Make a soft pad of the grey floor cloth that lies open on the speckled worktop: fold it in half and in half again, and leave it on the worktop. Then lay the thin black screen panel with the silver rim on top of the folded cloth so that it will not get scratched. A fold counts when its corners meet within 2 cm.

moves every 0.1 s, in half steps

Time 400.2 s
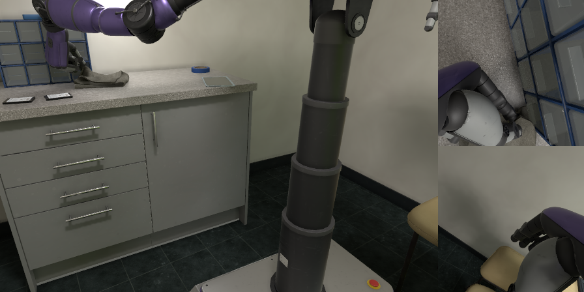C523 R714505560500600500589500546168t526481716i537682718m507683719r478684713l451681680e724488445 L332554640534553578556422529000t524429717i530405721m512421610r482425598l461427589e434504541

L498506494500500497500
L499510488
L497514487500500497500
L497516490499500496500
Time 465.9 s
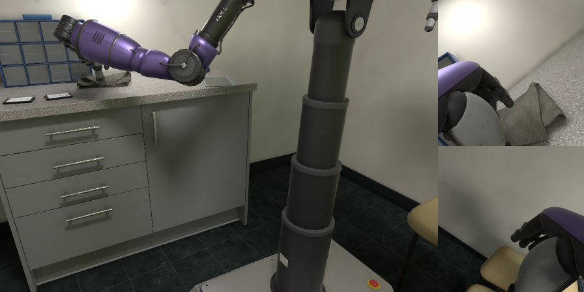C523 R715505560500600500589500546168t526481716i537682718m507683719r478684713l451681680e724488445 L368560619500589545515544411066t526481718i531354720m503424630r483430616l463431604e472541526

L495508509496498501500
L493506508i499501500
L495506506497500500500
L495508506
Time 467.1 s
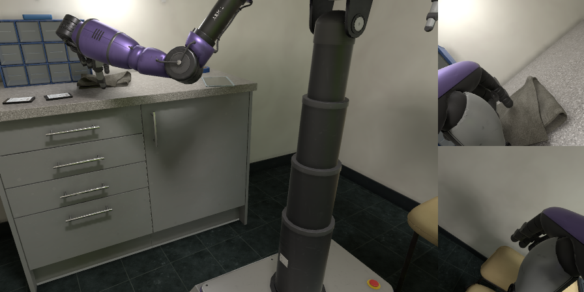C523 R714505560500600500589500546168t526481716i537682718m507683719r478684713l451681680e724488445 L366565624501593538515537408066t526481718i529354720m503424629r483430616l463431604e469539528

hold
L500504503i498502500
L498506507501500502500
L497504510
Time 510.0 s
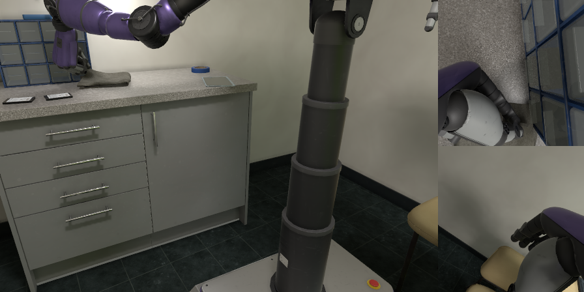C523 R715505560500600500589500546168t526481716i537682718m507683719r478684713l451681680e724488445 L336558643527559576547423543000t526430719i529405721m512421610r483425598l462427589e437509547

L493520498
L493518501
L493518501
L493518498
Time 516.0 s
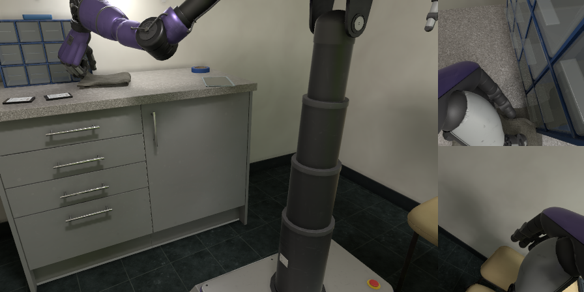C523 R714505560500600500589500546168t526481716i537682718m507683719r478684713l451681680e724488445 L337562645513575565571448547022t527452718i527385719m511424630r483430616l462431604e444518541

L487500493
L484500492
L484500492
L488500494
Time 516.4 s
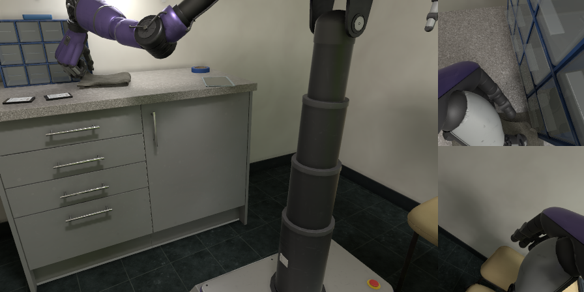C523 R715505560500600500589500546168t526481716i537682718m507683719r478684713l451681680e724488445 L334562643513575565571447547022t526452718i527385719m511424630r483430616l462431604e443517541

hold
hold
hold
L496490495494508505500i500499500m499500500
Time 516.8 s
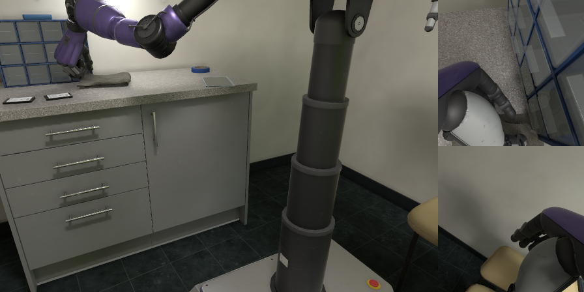C523 R715505560500600500589500546168t526481716i537682718m507683719r478684713l451681680e724488445 L334562643513575565571447547022t526452718i527385719m511424630r483430616l462431604e443516541

L495476494488518507500
L495464491485522509500
L495464491483524511500i501499500
L497470490483524511500m499500500
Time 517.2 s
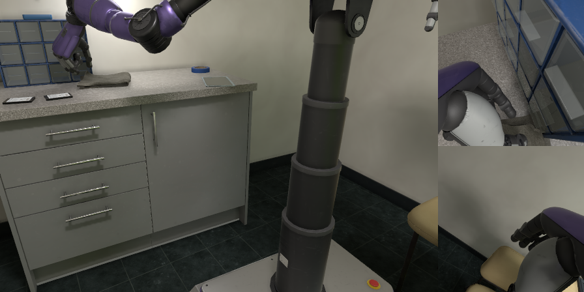C523 R715505560500600500589500546168t526481716i537682718m507683719r478684713l451681680e724488445 L334556641516583554581458541022t527452718i528385719m510423630r483430616l462431604e439511538

L499474488485524509500
L506478485485522509500
L510478480485522509500m499500500e502500486
L514482479483524508500e512516496
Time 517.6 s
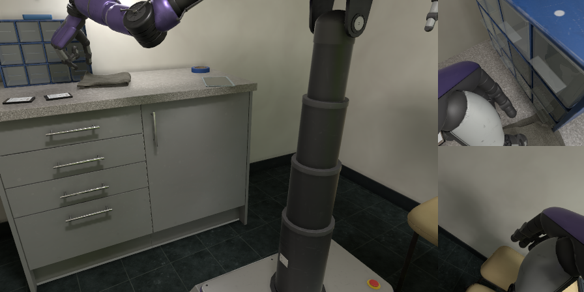C523 R714505560500600500589500546168t526481716i537682718m507683719r478684713l451681680e724488445 L335551636517591539591471530023t527452718i529384719m509423631r483430616l462431604e437507534

L514484479482526509500i501500500m498500499e513520500
L517486479482526509500e514520499
L518484478482524509500m498501500e516522498
L522486480483524511500m498501500e519528498
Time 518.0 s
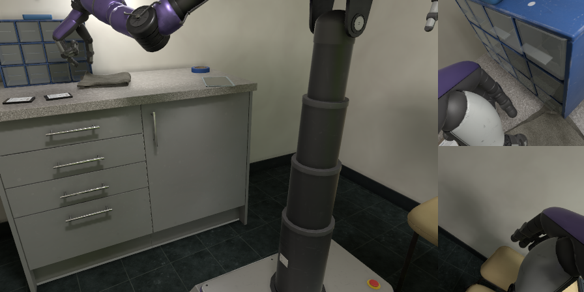C523 R714505560500600500589500546168t526481716i537682718m507683719r478684713l451681680e724488445 L339547631514597522597482515022t527452718i530385719m508423630r483430616l462431604e439510534

L528492484485526509500i500499500e525534496
L533498484486528511500m498500499e529536492
L536500485486528511500i501499500e527528476
L539504485487526510500m498500500e524520466
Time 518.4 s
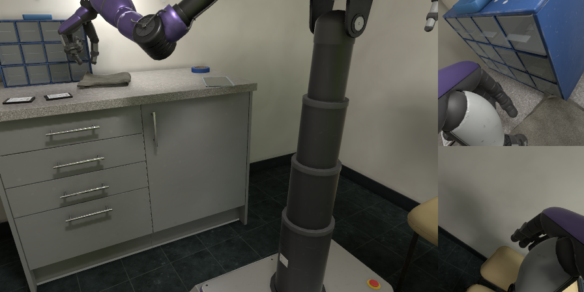C523 R715505560500600500589500546168t526481716i537682718m507683719r478684713l451681680e724488445 L347546626506600508600494496022t527452718i532385719m506424630r483430616l462431604e445517530

L537502486489526509500m498500500e526524475
L531502491492522506500i500499500m498500500e527528489
L521504491494516502500m498500500e522524498
L508502494i501499500m497500500
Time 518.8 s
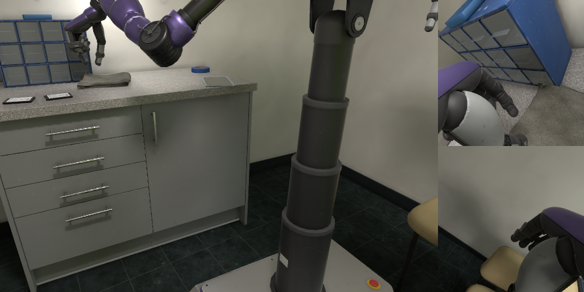C523 R715505560500600500589500546168t526481716i537682718m507683719r478684713l451681680e724488445 L353546624498600500598502479022t527452718i534385719m505424630r483430616l462431604e450522524

L500502497
hold
hold
L497500500500500500500
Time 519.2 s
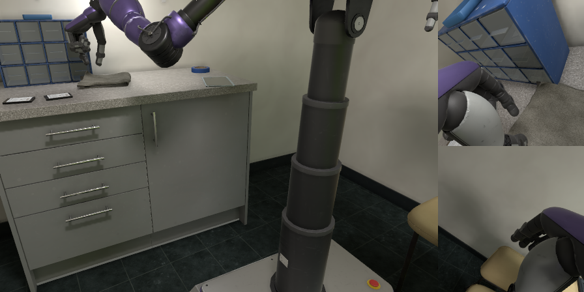C523 R714505560500600500589500546168t526481716i537682718m507683719r478684713l451681680e724488445 L354546623500600500598500479022t527452718i536384719m503424630r483430616l462431604e450522525

hold
hold
hold
hold
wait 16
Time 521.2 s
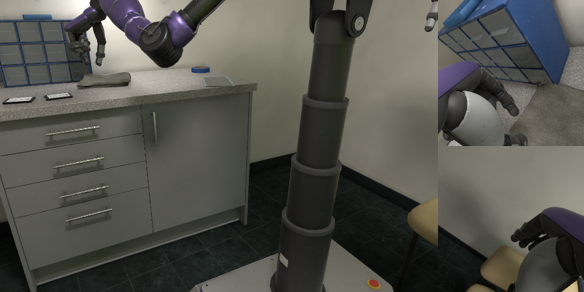C523 R715505560500600500589500546168t526481716i537682718m507683719r478684713l451681680e724488445 L354546623499600500598500479022t527452718i536384719m503424630r483430616l462431604e450522525

hold
L494502505505494496500t500509500i501492501
L491502512511486494500t500517500i501483500
L488504517515480493500t500524500i500477500
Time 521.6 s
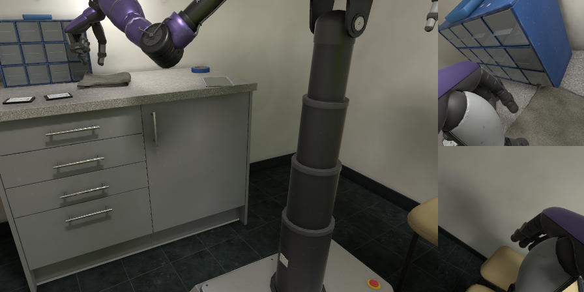C523 R715505560500600500589500546168t526481716i537682718m507683719r478684713l451681680e724488445 L353546626502600506599498486041t526465718i537372720m503424630r483430616l462431604e451523527

L486502521516474495500t500520500i498479500
L487504523518472494500
L488504524518472494500i498495500
L488506524518474494500i497499500
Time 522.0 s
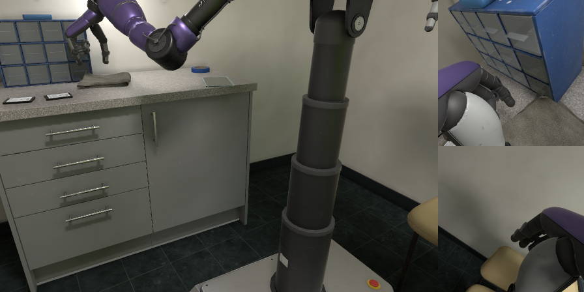C523 R715505560500600500589500546168t526481716i537682718m507683719r478684713l451681680e724488445 L351547632506597522600493507065t526481718i535355720m502424630r483430616l462431604e453527536

L486506524516474495500t500501500i496500500
L484512525516472498500r499500500
L481518525516472498500
L479522529516472498500i498501500
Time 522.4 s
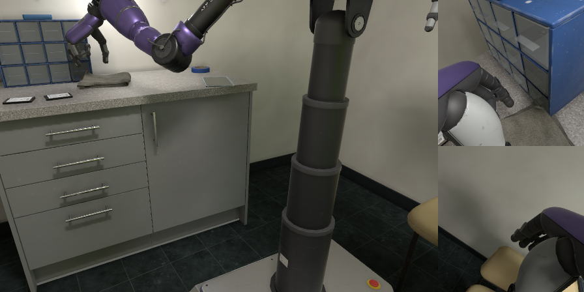C523 R715505560500600500589500546168t526481716i537682718m507683719r478684713l451681680e724488445 L347549638503593536596486526066t526481718i532354720m502424630r482430616l462431604e456531545

L478524527514470499500
L480524526513472500500
L480524523511474501500i500501500m501500500
L486522518508482501500
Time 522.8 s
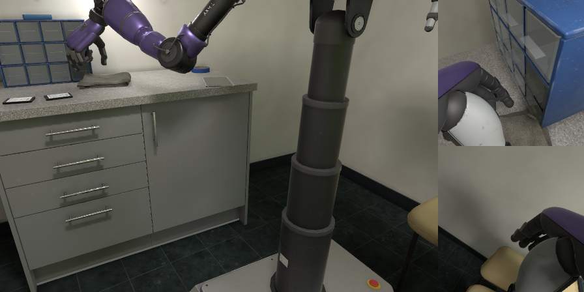C523 R715505560500600500589500546168t526481716i537682718m507683719r478684713l451681680e724488445 L343554645497589546588481543066t526481718i531354720m503424630r482430616l462431604e460534555

L495522509504492502500
L495522504
L497520502500498503500
L500522503i499500500
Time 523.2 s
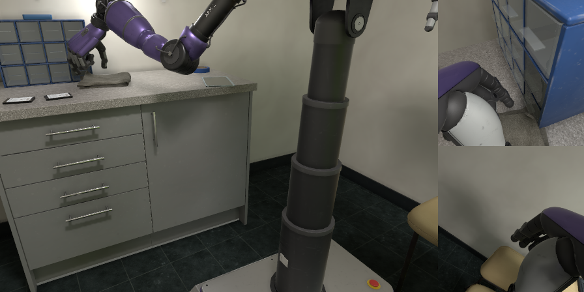C523 R715505560500600500589500546168t526481716i537682718m507683719r478684713l451681680e724488445 L343559646495588547587481545066t526482718i531355720m503424630r482430616l462431604e462536557

L501522502
L500522500
L497520500i499501500
L497512500
